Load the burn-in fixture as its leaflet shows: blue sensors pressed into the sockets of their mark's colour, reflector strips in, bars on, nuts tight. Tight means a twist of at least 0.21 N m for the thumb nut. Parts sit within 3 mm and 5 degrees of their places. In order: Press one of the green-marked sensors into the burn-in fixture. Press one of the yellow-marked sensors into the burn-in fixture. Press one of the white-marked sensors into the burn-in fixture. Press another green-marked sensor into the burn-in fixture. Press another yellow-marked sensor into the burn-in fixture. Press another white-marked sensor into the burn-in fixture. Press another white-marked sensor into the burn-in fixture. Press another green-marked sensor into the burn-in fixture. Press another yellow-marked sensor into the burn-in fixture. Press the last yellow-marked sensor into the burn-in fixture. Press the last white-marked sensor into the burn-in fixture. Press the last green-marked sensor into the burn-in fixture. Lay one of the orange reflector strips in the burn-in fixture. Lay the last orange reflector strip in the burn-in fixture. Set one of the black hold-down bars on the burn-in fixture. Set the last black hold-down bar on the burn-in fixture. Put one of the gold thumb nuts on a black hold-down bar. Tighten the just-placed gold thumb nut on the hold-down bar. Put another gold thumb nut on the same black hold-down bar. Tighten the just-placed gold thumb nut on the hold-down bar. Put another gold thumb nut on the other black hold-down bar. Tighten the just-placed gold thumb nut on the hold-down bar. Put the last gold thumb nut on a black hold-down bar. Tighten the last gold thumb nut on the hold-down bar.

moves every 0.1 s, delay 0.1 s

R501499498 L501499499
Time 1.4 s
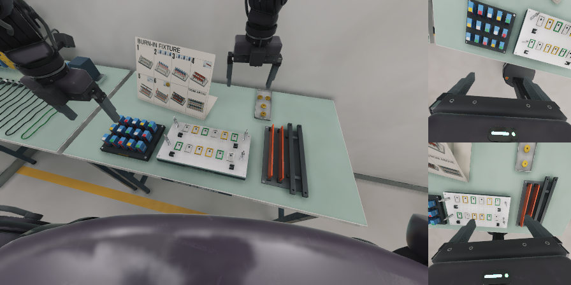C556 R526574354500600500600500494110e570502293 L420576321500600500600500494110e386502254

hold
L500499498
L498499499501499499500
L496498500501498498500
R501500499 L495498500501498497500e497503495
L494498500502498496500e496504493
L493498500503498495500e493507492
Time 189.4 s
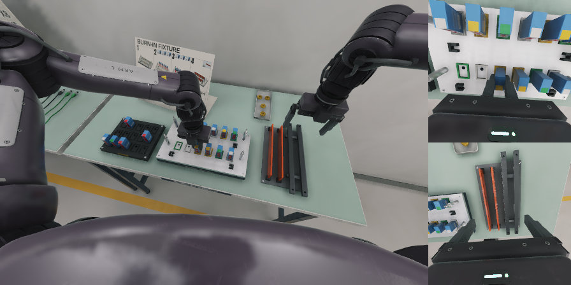C556 R575602332499600500597501477110e612512270 L483634334501600500597499477019e419532312

L499500500500500500500
hold
hold
hold
hold
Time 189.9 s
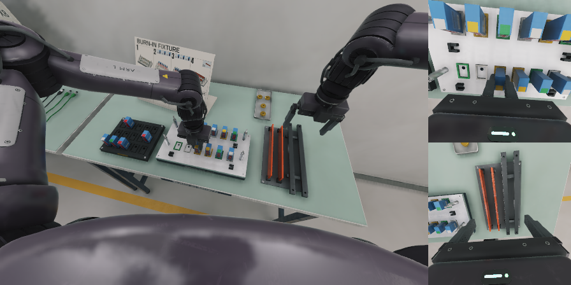C556 R575601332499600500597501477110e612512269 L483633333500600499597499477019e419532311

L499499500
L499498500
R499500499
hold
hold
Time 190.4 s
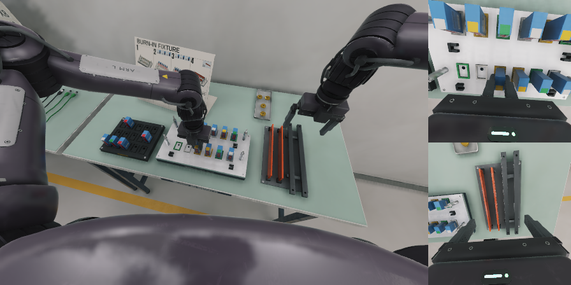C556 R575602331499600500597501477110e612512269 L483633333500600499597499477019e419532311

hold
hold
L499499499500500500500
hold
hold
hold
L499499499500500500514
L499499499500500500512
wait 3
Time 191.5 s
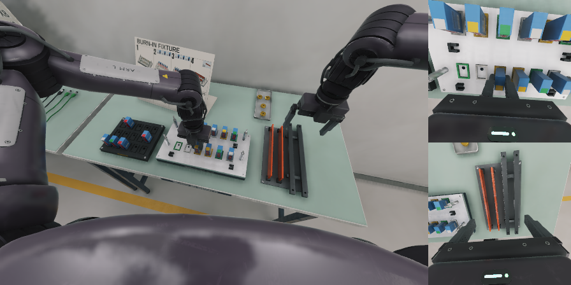C556 R575602331499600500597501477110e612512269 L483633333500600499597499477029e419532311

hold
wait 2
L499496499501500500500
L499490499
L499484499
L498479500
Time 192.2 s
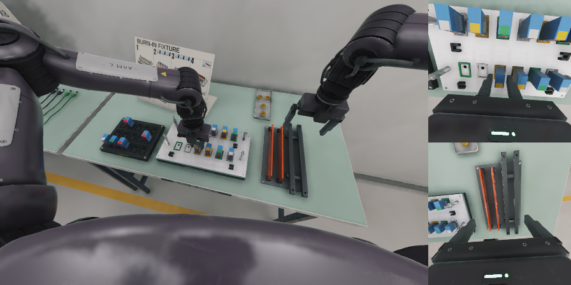C556 R575602331499600500597501477110e612512269 L483630333500600500597500477031e419531310

L496473499
L492469499
L479470501e482484487
L467475503e474487483
L459486505e470495482
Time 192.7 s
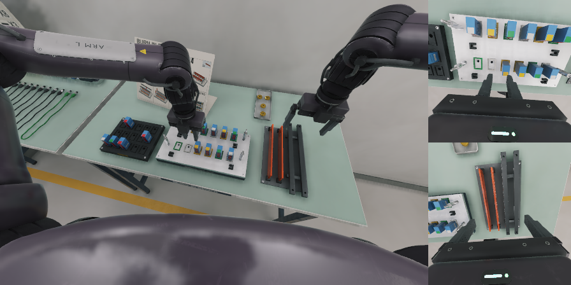C556 R575602331499600500597501477110e612512269 L476615334500600500597500477031e413523306

L454495505500500500500e470501482
L453500506e471503481
L454501505
L454500504
L453499504
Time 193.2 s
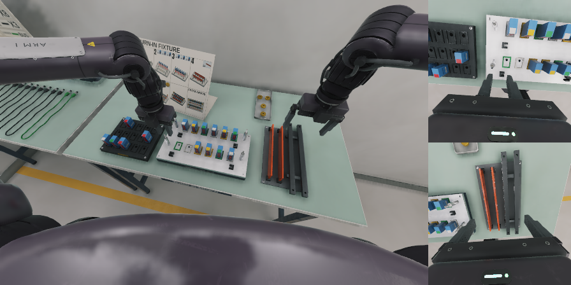C556 R575602331499600500597501477110e613512269 L449614337501600500597499477031e393524292

L453500505
L453501504e483505481
L453500504e485504481
L454499504e486506482
L454499503e488506485
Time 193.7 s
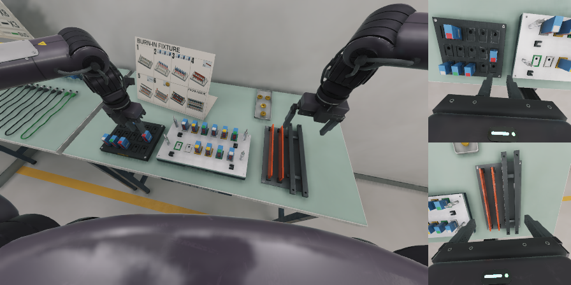C556 R575601331499600500597501477110e613512269 L425613340501600500597499477031e384527282

L454498504e490505487
L455498505e493505489
L456498504e495505492
L457500505e496504495
L458504505501499501500e498502498
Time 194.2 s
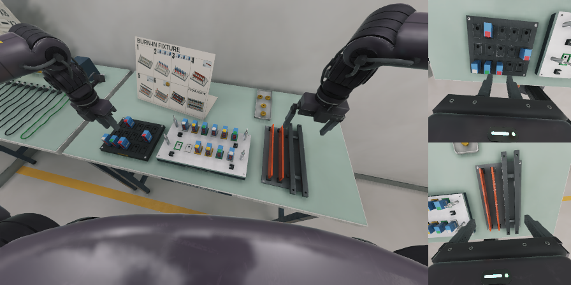C556 R575601331499600500597501477110e613512269 L400613343501600500597499477031e378531273

L464512503
L472518502
L481522501
L490522501
L496518500e501509506
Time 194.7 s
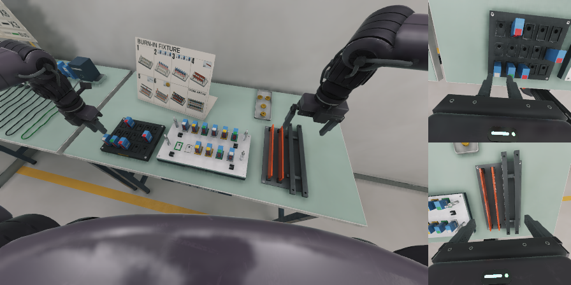C556 R575602331499600500597501477110e613512270 L384623345501600500597499478031e377534272

L499514498
L500510498
L501505499
hold
hold
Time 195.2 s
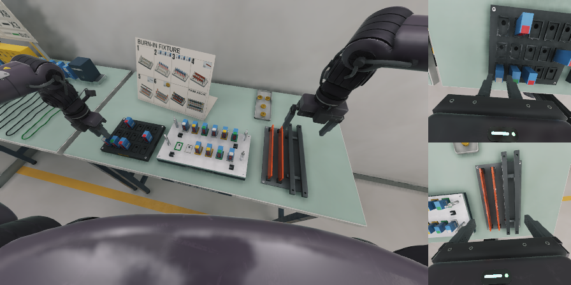C556 R575602331499600500597501477110e613512270 L383630345500600501597500478031e377538273

hold
hold
hold
L502499499
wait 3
L501500499
L501502499
L500505499
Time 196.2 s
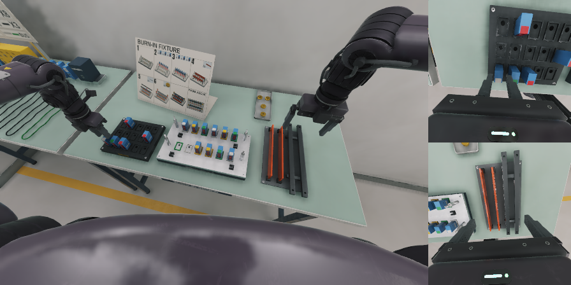C556 R575602331499600500597501477110e613512270 L384630345500600501597500478031e377538273

L499508499499500500500
L500510499
L500510499
L500509498
L500507498e501507503
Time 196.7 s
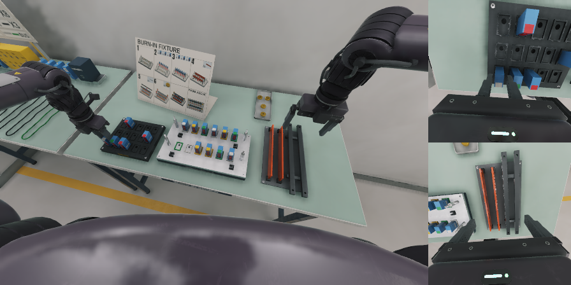C556 R575602331499600500597501477110e613512270 L383635345501600500597499478031e378539275

L500504499
L500502498
L500500499
hold
L501499499
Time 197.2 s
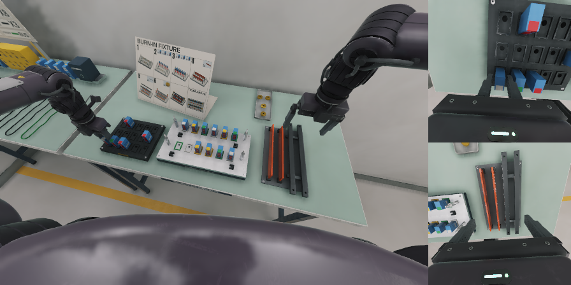C556 R575601331499600500597501477110e613512269 L383637345501600500597499478031e378540275

L501499499500500500469
hold
hold
hold
hold
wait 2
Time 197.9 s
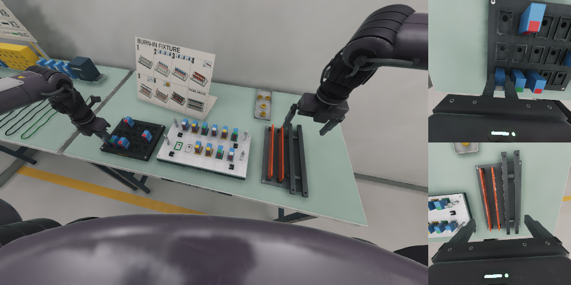C556 R575602331499600500597501477110e613512269 L383637345501600500597499478019e378540276

hold
L501495498
L501490498
L501483499
L501478498
L500471498
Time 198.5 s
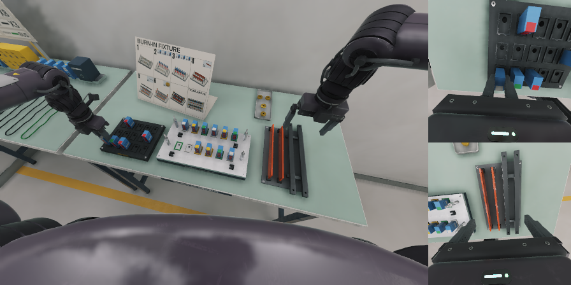C556 R575602331499600500597501477110e613512269 L383633345501600500597499478019e377540274

L501465498
L505458498e502487500
L512455498e505476502
L525463497e508474504
L538476496e508479506
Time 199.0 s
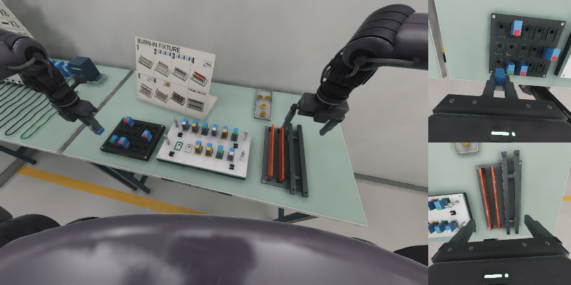C556 R575602331499600500597501477110e613512270 L385614344501600500597499477019e377533272

L545489494e508487509
L549498494
L549501494
L549499495
L549499495
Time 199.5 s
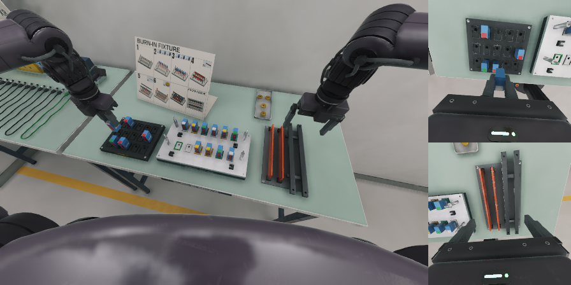C556 R575601331499600500597501477110e613512270 L409607342500600500597500478019e380526275

L549499494e517489520
L549500493e519488521
L549500493500500500500
L548499494
L548498494
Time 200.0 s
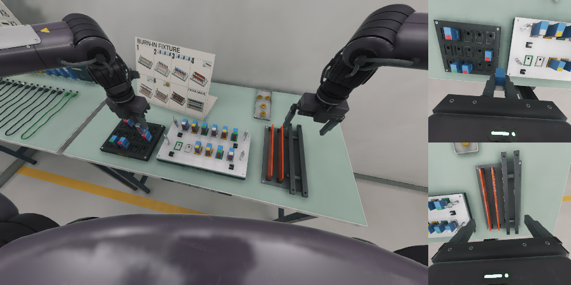C556 R575602331499600500597501477110e613512270 L436608340500600500597500478019e389522285

L548499494e527492523
L547500494e529493522
L545505494e529498522
L540512494e528503522
L529521495e523508519
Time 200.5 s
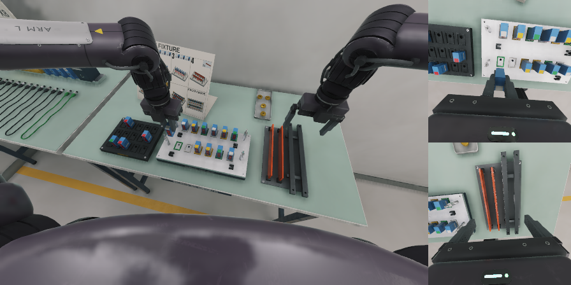C556 R575602331499600500597501477110e612512269 L462608337499600500597500478019e403518298

L519529497e517513515
L509530498
L502526498
L499520498
L498515498
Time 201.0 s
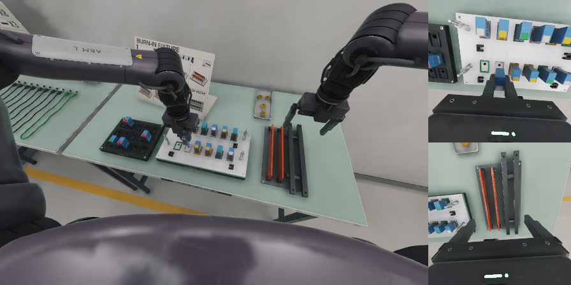C556 R575601331499600500597501477110e612512269 L472623336500600499597500478019e411524305

L499510499
L499506499
hold
L499500499
hold
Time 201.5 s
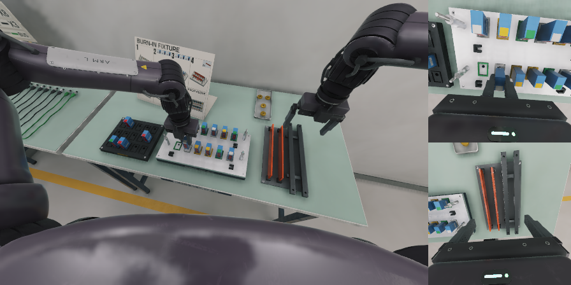C556 R575601331499600500597501477110e612512269 L472628336500600500597500478019e411527306

hold
hold
hold
L498500499
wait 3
L500501499
L500503499
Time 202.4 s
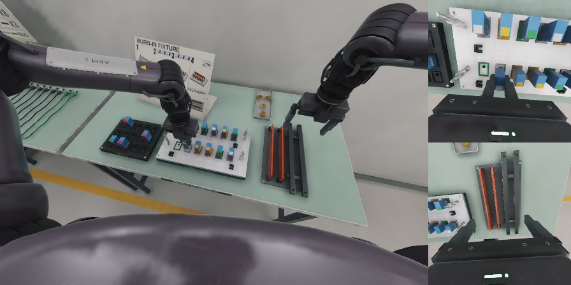C556 R575601331499600500597501477110e612512269 L471628336500600500597500478019e411527306

L500503499
L500502500
L499502500
hold
L500500499
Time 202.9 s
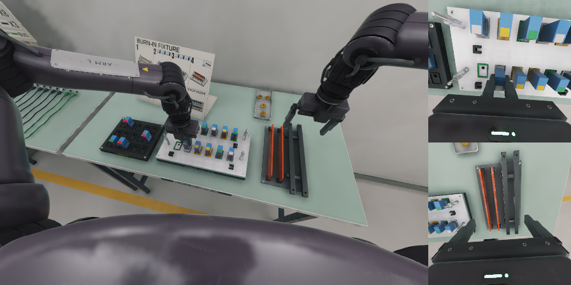C556 R575601331499600500597501477110e612512269 L471630336500600500597500478019e411528306

L500500499
hold
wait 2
L499501499
L499502499
L499502498
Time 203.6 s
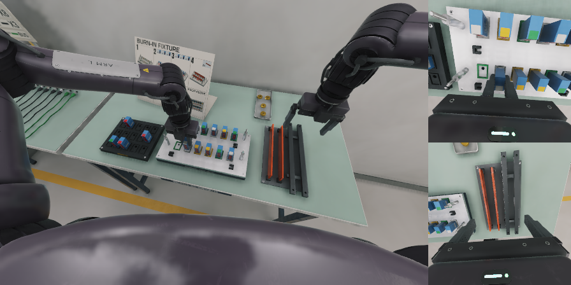C556 R575601331499600500597501477110e612512269 L472631336500600499597500478019e412529307

L499503499
hold
L499502499
hold
L499502499
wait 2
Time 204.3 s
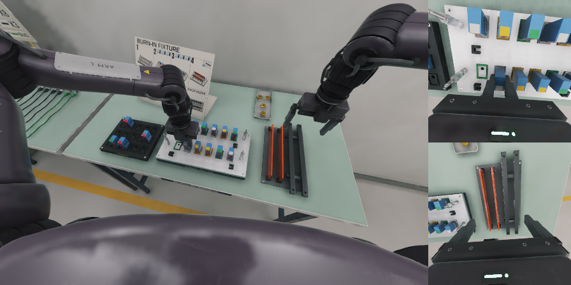C556 R575601332499600500597501477110e612512270 L472632336500600500597500478019e412529307

L499502499
hold
L498503499
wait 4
L499503499
L499504499
hold
L498505499
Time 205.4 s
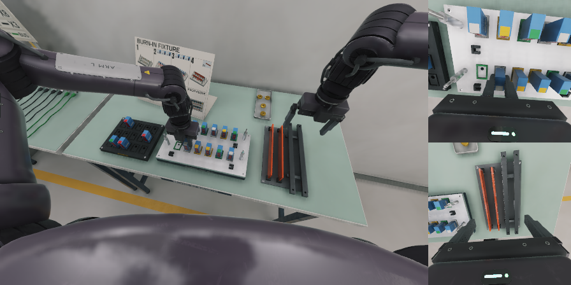C556 R575601332499600500597501477110e612512270 L472632336500600500597500478019e412530307

L498506499
L498506499
L499506499
L499506499
L499508499
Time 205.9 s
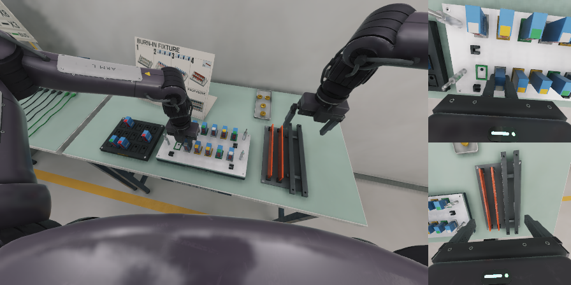C556 R575601332499600500597501477110e612512270 L472633336500600500597500478019e412530308

L499509499
hold
L498510498
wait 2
L499500500500500500500
hold
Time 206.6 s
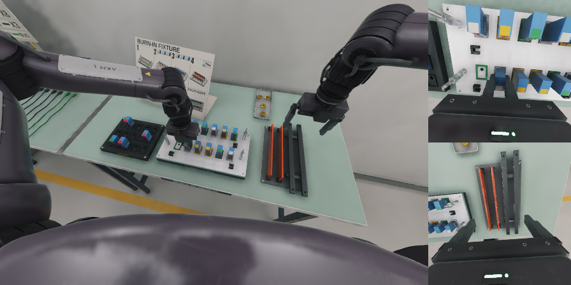C556 R575601332499600500597501477110e612512271 L472633337500600500597500478019e412531308

R499499499
hold
hold
hold
L499499500
